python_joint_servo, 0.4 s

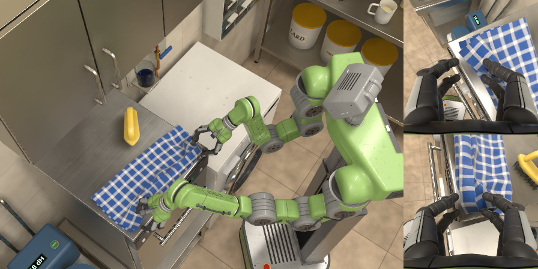R joints -6 -12 61 114 108 165 161, 496 -142 1258, 68 12 -73, 53 -77 36, 42, tips 18 -29 147, 18 29 147, -18 29 146, -18 -29 147. L joints -8 32 64 30 141 115 -103, 732 112 1257, 52 -6 -85, 24 -95 22, 42, tips 18 29 147, 18 -29 146, -18 -29 147, -18 29 146. Torso joints 826. Camera 664 680 2802, -10 -49 -87, -99 16 3
right.servo_j([-0.104, -0.217, 1.057, 1.986, 1.886, 2.882, 2.812])
right.gripper.move(0.042)
right.move_thumb(0.018, -0.029, 0.147)
right.move_index(0.018, 0.029, 0.147)
right.move_middle(-0.018, 0.029, 0.146)
right.move_ring(-0.018, -0.029, 0.147)
left.servo_j([-0.133, 0.563, 1.116, 0.518, 2.466, 2.013, -1.801])
left.gripper.move(0.042)
left.move_thumb(0.018, 0.029, 0.147)
left.move_index(0.018, -0.029, 0.146)
left.move_middle(-0.018, -0.029, 0.147)
left.move_ring(-0.018, 0.029, 0.146)
torso.move(0.826)

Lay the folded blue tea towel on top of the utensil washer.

right.servo_j([0.168, -0.392, 1.393, 1.795, 2.184, 2.883, 2.667])
right.move_thumb(0.018, -0.029, 0.146)
right.move_index(0.018, 0.030, 0.147)
right.move_middle(-0.018, 0.030, 0.146)
right.move_ring(-0.018, -0.029, 0.146)
left.servo_j([-0.068, 0.419, 1.322, 0.557, 2.409, 2.174, -1.941])
